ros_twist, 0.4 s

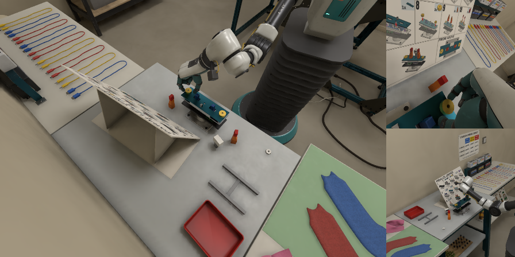R 617 -415 110, 0 0 -100, 26 -96 -1, 17, tips 15 24 124, 15 70 125, 7 43 74, -10 40 66, -21 39 59. Base. Camera 1039 -203 630, -45 -20 -87, -44 90 2

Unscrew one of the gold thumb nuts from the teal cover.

twist: {linear: {x: 0.002, y: -0.001, z: -0.001}, angular: {x: 0.00, y: 0.00, z: 0.50}}
gripper: {position: 0.011}
thumb: {thumb_x: 0.000, thumb_y: 0.005, thumb_z: 0.000}
index: {index_x: 0.000, index_y: -0.003, index_z: 0.000}
middle: {middle_x: 0.000, middle_y: 0.000, middle_z: 0.000}
ring: {ring_x: 0.000, ring_y: 0.000, ring_z: 0.000}
little: {little_x: 0.000, little_y: 0.000, little_z: 0.000}
cmd_vel: {linear: {x: 0.000, y: 0.000}, angular: {z: 0.000}}
